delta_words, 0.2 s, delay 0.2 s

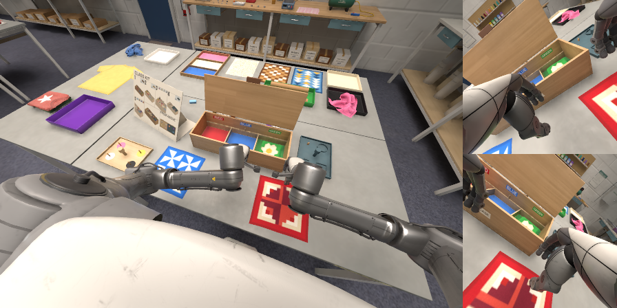R 240 601 308, 1 100 0, 30 0 95, 50, tips 13 18 134, 25 84 136, 6 84 135, -12 84 131. L 51 602 367, 0 100 -1, -30 0 -95, 49, tips 13 -18 134, 25 -83 136, 6 -84 135, -11 -84 132. Base. Head 20 54. Camera 742, 0 82 57, 100 0 0

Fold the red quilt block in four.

R right 6 up 1 near 7 tipleft 1 close 1t500500500i500500500r500500500 L right 6 up 3 near 6 tipaway 0 open 1t500500500i500500500m500500500r500500500 B455419499
